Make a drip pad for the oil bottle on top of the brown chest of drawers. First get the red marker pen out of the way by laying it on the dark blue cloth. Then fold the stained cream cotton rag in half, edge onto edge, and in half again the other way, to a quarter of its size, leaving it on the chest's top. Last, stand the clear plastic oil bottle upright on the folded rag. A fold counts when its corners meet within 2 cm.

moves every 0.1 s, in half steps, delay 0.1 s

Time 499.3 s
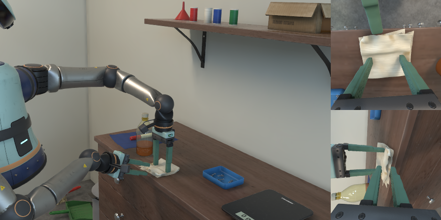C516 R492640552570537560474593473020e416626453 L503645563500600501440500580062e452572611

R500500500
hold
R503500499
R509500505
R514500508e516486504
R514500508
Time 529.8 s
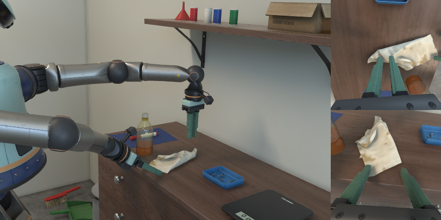C516 R496644560566556550560501420070e441580467 L530622584500600500423501436014e460565596

L484502452500516500500e496492507
L485502450500516500500e499492502
L483500453500514500500e499494502
L484500452499516502500
L484500454499516502500
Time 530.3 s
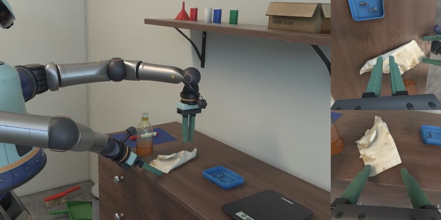C516 R496644560566556550560501420070e441580467 L526622571501600501414501448014e459563598

L486502460500514500500
L491502474
hold
hold
hold
hold
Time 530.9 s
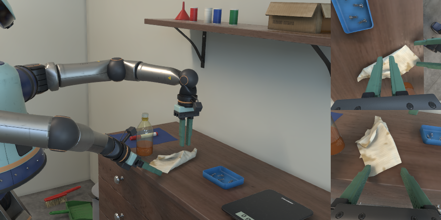C516 R496644560566556550560501420070e441580467 L523622564501600501411501455014e459563597

hold
L502502501
hold
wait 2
L495502518502496504540
L488504534508490507540
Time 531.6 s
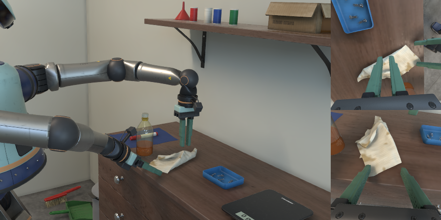C516 R496644560566556550560501420070e441580467 L523622564500600501411501455016e459563597

L484506541510488506540
L485506540510488506540
L485506540509490508540
L486506541509488508533
L487506539509488508500
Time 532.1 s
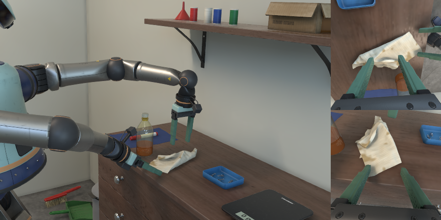C516 R496644560566556550560501420070e441580467 L519624575494599509416500446061e458563600

L488504534509490505500
L491502520
L498500508502498501500
hold
L501502498
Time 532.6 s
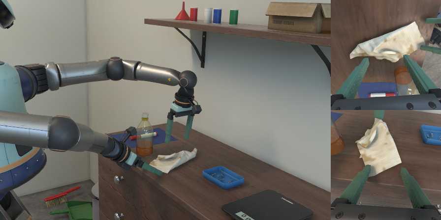C516 R496644560566556550560501420070e441580467 L517624581490599514420500440080e457563602

R498504499
R498498499
R500488500
R500482500
R500484500
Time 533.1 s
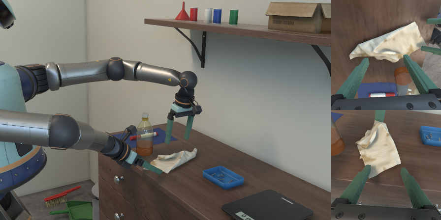C516 R496642560566557550560500420070e442578467 L517625581490599514420500440080e457563601

R501490498
hold
hold
hold
R510500510504494498477
R519498522506486494500
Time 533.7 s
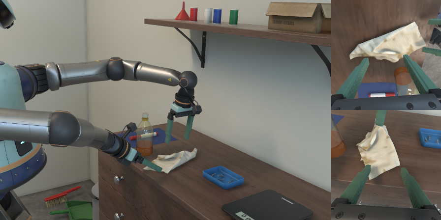C516 R496640560565557550560500420069e442577467 L517625581490599514420500440080e457563601

R522496526507482492500
R522494526508484491500
R522496526507486492500
R520500525506488494500
R521506523505492496500
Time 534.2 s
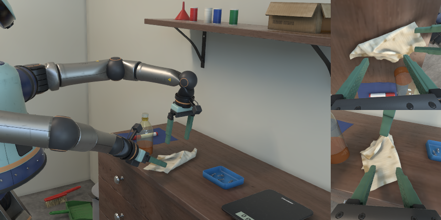C516 R502639566562549561570501429047e441581469 L517625581490599514420500440080e457563601

R519514522
R513520514
R502522505
R500514500
hold
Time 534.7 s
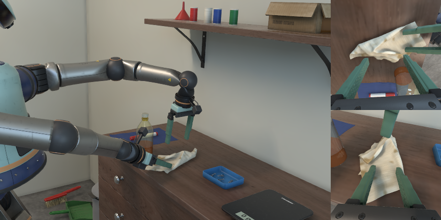C516 R506643571560547565573501432047e438586475 L517625581490599514420500440080e457563601

hold
hold
R498504495
R498504492
R496504486
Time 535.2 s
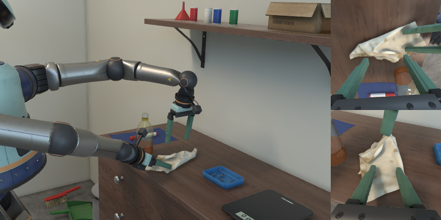C516 R506644570560547565573501432047e438586474 L517625581490599514420500440080e457563601

R494504483
R491504479497500501497
R490504476497500501496
R491504474499502502490
R490504476500500500503
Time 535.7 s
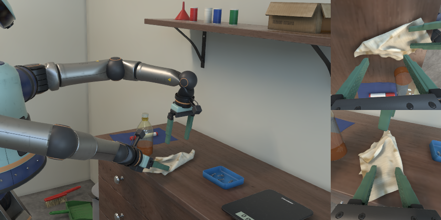C516 R504643566560547565573501431038e440586469 L517625581490599514420500440080e457563601

R492504482
R493504484
R495504488
R498504492
hold
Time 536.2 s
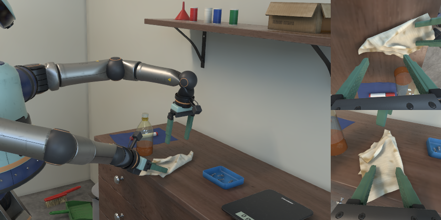C516 R502643562560546565573501432046e440587463 L517625581490599514420500440080e457563601

hold
R498504495
R495504493
R493504492
R492504493
R494504494
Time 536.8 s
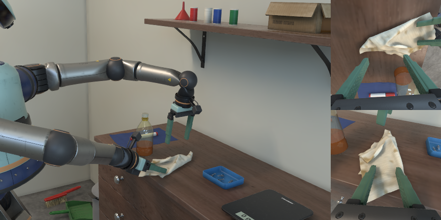C516 R501643561560546565573501432046e440587461 L517625581490599514420500440080e457563601

hold
R498498499
R498492499
R501484498
R501480498
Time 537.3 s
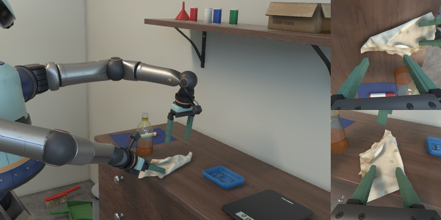C516 R500643560560547565573501432046e441586460 L517625581490599514420500440080e457563601

hold
R500496500
hold
hold
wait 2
R483492486501498498488 L491502500502508501470
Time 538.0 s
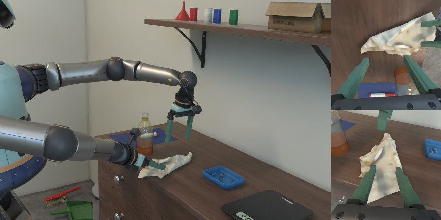C516 R500640560560547565573500432046e441583460 L517625581490599514420500440080e457563601

R466484471504494498500 L480504498503518502500
R461480464506492494500 L477504496503520502500
R460482466507494495500 L480504495503518502500
R467490472512496502500 L483504497503516502500
R475494479517500510500 L485502498501514503500
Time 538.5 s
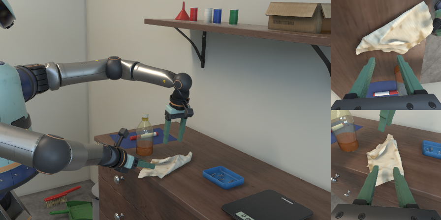C516 R491636552559542569576501435034e441585447 L512626580491598518412500453050e456563605

R482502487520504518500 L488502500501510503500
R486506492524506523500 L491504500502508501500
R488508493526506524500 L493504501502506501500
R487510490526506524500 L493504501502506501500
R488508493527506522500 L491504500500508500500
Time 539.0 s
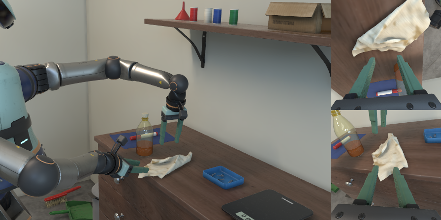C516 R487637549554537575570529435034e436594438 L509627580491597521408500461050e455563607

R488508493526506524500 L491504500500508500500
R488506493526506524500 L493504501502506501500
R488506493526506524500 L493504501502506501500
R486508492524506523500 L491504500502508501500
R488508493526508524500 L491504500502508501500
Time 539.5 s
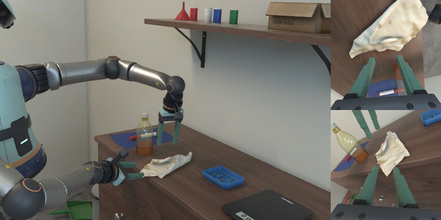C516 R483639546551529581555561443034e427608432 L507628580492597522405500468050e454563608

R490508494526508524500 L493502501502506501500
R491510495526506524500 L493504501500506500500
R495510502523504524500 L493504501500506500500
R500510504522504526500 L493504501502504501500
R501510507522504526500 L496504500502504501500
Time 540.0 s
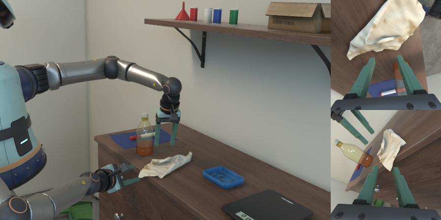C516 R481641546549523584537582456034e421615432 L505629580493597524404500473050e453563610

R499512506521504528500 L496506500500504500500
R499512506521506528500 L495506502500504500500
R502512505522506526500 L495504502502504501500
R502512505522504526500 L494504499502504501500
R499512506521504528500 L494504499500504500500
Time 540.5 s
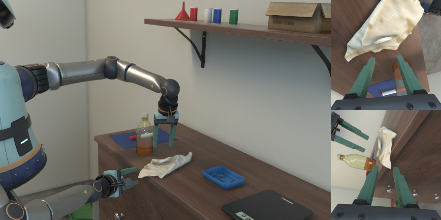C516 R482645547548518586512596473034e418620435 L504630580494597525403500477050e452564610

R499510506520504525500 L495504502500504500500
R500508504518504521500 L496504500500504500500
R501504503509502512500 L498502499
hold
R500500500500500500500
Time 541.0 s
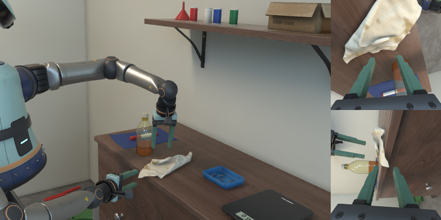C516 R482647548547514587493599487034e416622437 L503631580494597525402500480050e452564611

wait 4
L498498499
hold
hold
hold
L499500497498486499476
R501502503 L498500495497472498500
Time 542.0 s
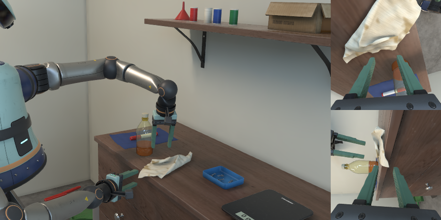C516 R482647548547514587493599487034e416622437 L502631580494597525402500480050e452564611

R502502504 L498502492497466498500
R502502504 L498502492497464498500
L497500494497464498500
R501502503 L498500495497466498500
R501502503502500501500 L498500495497466498500e500496500
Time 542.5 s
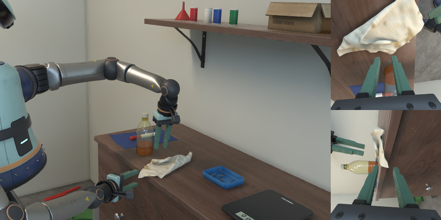C516 R482647549547514587493599487034e416622438 L502631578490598519413500451026e452565611

R502502504 L498502492495466497500
R503502502 L498500492496464495500
R502502504 L497502494498466496500
R504500505 L497502494498466496500
R506500506 L494504494498466496500
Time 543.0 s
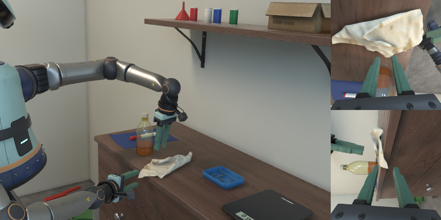C516 R483648550547514587493599488034e417623439 L501631576488599512434501425026e451565612

R505500507 L494504494498466495500
R505500507 L497504494497466494500
R506500506 L496504495497466494500
R504500505 L494504494498464496500
R503500506 L495504493498464496500
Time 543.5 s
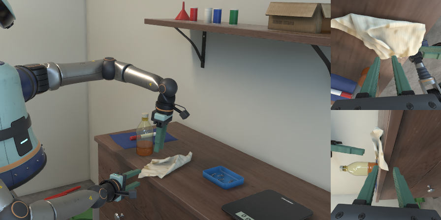C516 R484648552547514587493599488034e418622441 L500632574490599505461501408026e449565615

R505500507 L495504493498466495500
R505500507 L496504495498466495500
R503500506 L496506495500466496500
R504500505 L497506498500466496500
R504500505 L497506498500466496500
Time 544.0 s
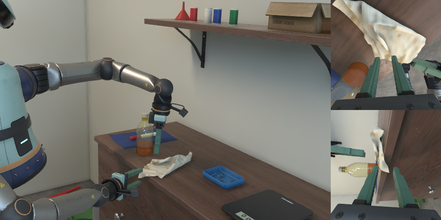C516 R485648554547514587493599488034e419622443 L499633573494600501494501400026e447566618

R503500506 L497506498500464496500e494494506
R503500506 L498506496500464496500
R503500506 L498506496500468496500
R502500505 L498506499502474497500
L498502499501484498500
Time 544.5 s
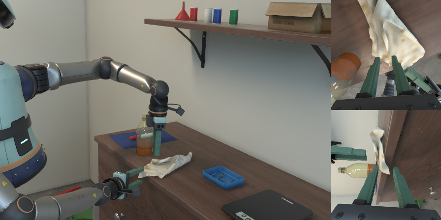C516 R486648555547514587493599488034e420621446 L498635572499600500529500404026e445566620

R503500499
L500500500
R500500500
R499500502500500500466 L500502500500500500489
R500498500 L501510498
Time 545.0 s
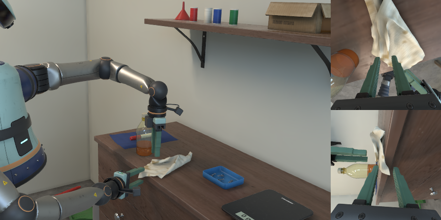C516 R487648555547514587493599488034e420621446 L497635572500600500533500406026e445566620

R500498500499500497500 L501518498
R500498500 L501522498
R497496501 L501522498
R500496500500498500500 L502520497501500498500
R500498500 L501522498
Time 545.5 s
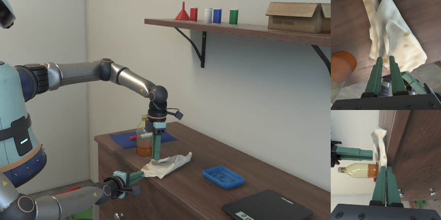C516 R486647556547514587494599488002e420621445 L498640571500600500533500406015e446568619

R500496500 L500522500
L502520501
L500510500
hold
hold
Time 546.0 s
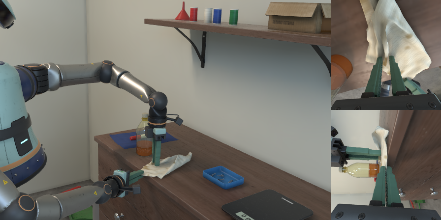C516 R486646556546514587494599488002e420621445 L498645571500600500533500406015e446569619

hold
L500500500500500500485
hold
hold
hold
hold
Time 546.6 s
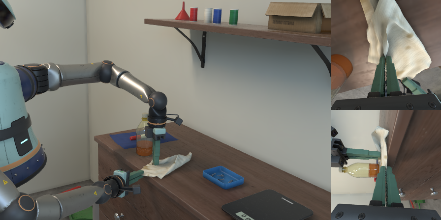C516 R486646556547514587494599488002e420621445 L498645571500600500533500406002e446569619

hold
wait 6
R501486498 L503490502
R501474498500502500500 L506478501499500502500
R503472499499504502500 L510472503499504502500
R504474500499506502500 L511472504500510500500
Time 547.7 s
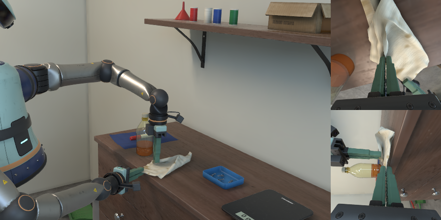C516 R486643555547514587494599487002e421620444 L499642571500600500533500406002e446569619

R506474501499508502500 L515474506500516500500
R504476500497508501500 L517474507500518500500
R506478501497508501500 L516476509500518500500
R506480501496508502500 L515478506500518500500
R503486502499506502500 L510486503500512500500
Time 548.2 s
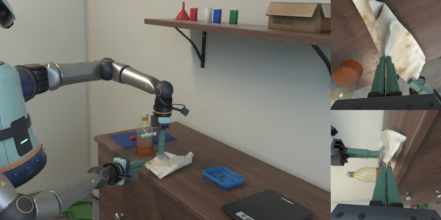C516 R488636555553517583491599486002e420620444 L503635573500600500519500402002e447566618

L502496501
hold
hold
hold
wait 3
R507492499500504500500e504496500 L516492500498512499500
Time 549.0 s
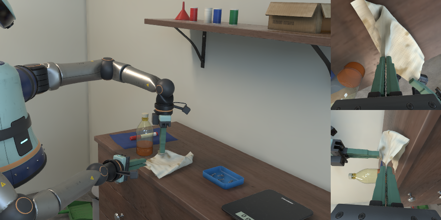C516 R488635556555517582490599486002e420621445 L503633574500600500515500401002e447566618

R515486497500510500500 L534486501498524499500
R520482497500512500500 L541482500500528500500
R518484496500510500500 L538482501501528498500
R518482496500510500500 L538482501499528497500
R519482499500512500500 L537484500499528497500
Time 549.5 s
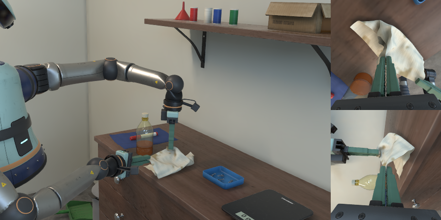C516 R493631555562517577489599487002e419622447 L513629574500600500491500400002e452565611

R520482497500512500500 L539484499501528498500
R519486495500512500500 L538484498501528498500
R520488493500512500500 L537486491501528494500
R522492489502512501500 L534490485501530489500
R523494488501510503500 L533492482503532486500
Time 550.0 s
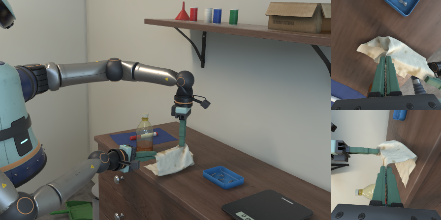C516 R498627554569517570488598488002e418624451 L522625573503600500467501406002e456564605

R523494488501510503500 L533492482503532486500
R523494488502510501500 L534492480501532487500
R523496488503510502500 L533494482501532487500
R524496486503510502500e504498505 L532496479503530486500
R522498485503510502500e506494501 L531498478503528486500e505494487
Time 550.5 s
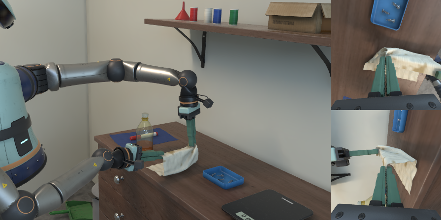C516 R505626550576517563484598492002e418624454 L532623567516599499439509422002e458564599

R521502480504508505500e503498499 L529502473503526483500
R518504480506506506500 L527504472504520481500
R519508479506506506500 L526508471505518482500
R515508481505506503500 L522508473503518486500
R510506487 L513506485503510490500
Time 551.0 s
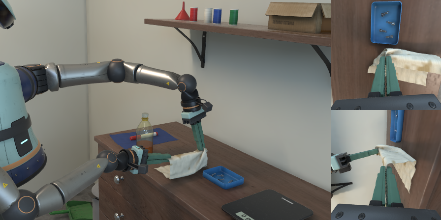C516 R511627545579517559480598498002e418624454 L539625559530595498426522436002e460564597

hold
L503500499
hold
hold
hold
Re515486486
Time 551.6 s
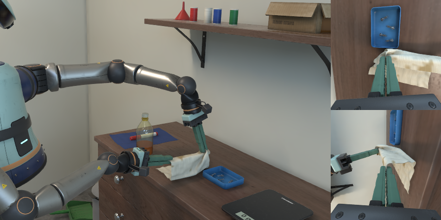C516 R511627544579517559480598498002e418624454 L540625558531595499426523437002e460565596

Re528472475
Re531466474
Re533462475
Re532460477
Re531458481
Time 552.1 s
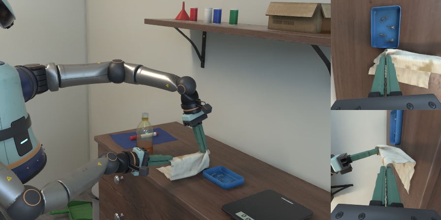C516 R511627544579517559481598498002e424617449 L540625558531595499426523437002e460564596

R499500497e530456483
Re530454487
R498502503499502502500e527458497 L499500506504502498500
R495504518498506503500e518474517 L494502519511504493500
R489504531496508502500 L489506528518506489500
